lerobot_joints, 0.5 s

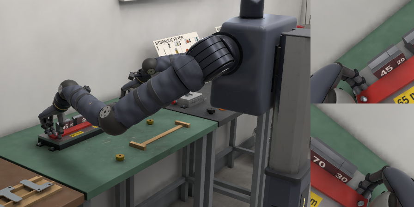R joints 63 35 -77 72 42 -54 51, 685 -227 47, 0 0 -100, 100 -6 0, 28, tips 15 23 124, 24 66 126, 7 66 125, -10 42 56, -22 42 51. L joints 49 22 -42 65 30 -61 24, 707 202 46, 0 0 -100, -100 5 0, 28, tips 15 -25 124, 24 -68 125, 6 -68 125, -10 -42 56, -22 -41 51. Torso joints 772. Base. Camera -489 1329 689, 53 -79 -31, -83 -56 1
{"right_j1.pos": 63.0, "right_j2.pos": 35.5, "right_j3.pos": -76.8, "right_j4.pos": 72.3, "right_j5.pos": 42.1, "right_j6.pos": -53.7, "right_j7.pos": 50.7, "right_grip.pos": 29, "right_thumb_x.pos": 15.3, "right_thumb_y.pos": 23.3, "right_thumb_z.pos": 124.1, "right_index_x.pos": 24.0, "right_index_y.pos": 65.9, "right_index_z.pos": 125.6, "right_middle_x.pos": 6.9, "right_middle_y.pos": 66.2, "right_middle_z.pos": 124.8, "right_ring_x.pos": -10.0, "right_ring_y.pos": 42.2, "right_ring_z.pos": 56.1, "right_little_x.pos": -21.6, "right_little_y.pos": 41.6, "right_little_z.pos": 51.2, "left_j1.pos": 48.6, "left_j2.pos": 21.8, "left_j3.pos": -41.9, "left_j4.pos": 64.5, "left_j5.pos": 29.5, "left_j6.pos": -60.7, "left_j7.pos": 23.7, "left_grip.pos": 29, "left_thumb_x.pos": 14.9, "left_thumb_y.pos": -25.0, "left_thumb_z.pos": 124.1, "left_index_x.pos": 23.8, "left_index_y.pos": -67.7, "left_index_z.pos": 125.1, "left_middle_x.pos": 5.8, "left_middle_y.pos": -67.9, "left_middle_z.pos": 124.8, "left_ring_x.pos": -9.9, "left_ring_y.pos": -42.1, "left_ring_z.pos": 56.1, "left_little_x.pos": -21.6, "left_little_y.pos": -41.4, "left_little_z.pos": 50.9, "t1.pos": 772.3, "forward.pos": 0.0, "left.pos": 0.0, "turn_left.pos": 0.0}

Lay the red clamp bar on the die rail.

{"right_j1.pos": 62.8, "right_j2.pos": 35.5, "right_j3.pos": -76.9, "right_j4.pos": 72.3, "right_j5.pos": 42.0, "right_j6.pos": -53.7, "right_j7.pos": 50.7, "right_grip.pos": 15, "right_thumb_x.pos": 15.8, "right_thumb_y.pos": 27.3, "right_thumb_z.pos": 123.1, "right_index_x.pos": 23.5, "right_index_y.pos": 64.0, "right_index_z.pos": 125.2, "right_middle_x.pos": 6.4, "right_middle_y.pos": 64.8, "right_middle_z.pos": 124.4, "right_ring_x.pos": -10.5, "right_ring_y.pos": 41.8, "right_ring_z.pos": 56.6, "right_little_x.pos": -21.2, "right_little_y.pos": 41.6, "right_little_z.pos": 51.2, "left_j1.pos": 48.6, "left_j2.pos": 21.7, "left_j3.pos": -41.9, "left_j4.pos": 64.1, "left_j5.pos": 29.5, "left_j6.pos": -60.5, "left_j7.pos": 23.6, "left_grip.pos": 15, "left_thumb_x.pos": 15.3, "left_thumb_y.pos": -29.0, "left_thumb_z.pos": 123.1, "left_index_x.pos": 23.3, "left_index_y.pos": -65.7, "left_index_z.pos": 124.6, "left_middle_x.pos": 5.8, "left_middle_y.pos": -66.4, "left_middle_z.pos": 124.3, "left_ring_x.pos": -10.0, "left_ring_y.pos": -42.7, "left_ring_z.pos": 56.0, "left_little_x.pos": -20.9, "left_little_y.pos": -40.6, "left_little_z.pos": 51.4, "t1.pos": 772.2, "forward.pos": 0.0, "left.pos": 0.0, "turn_left.pos": 0.0}
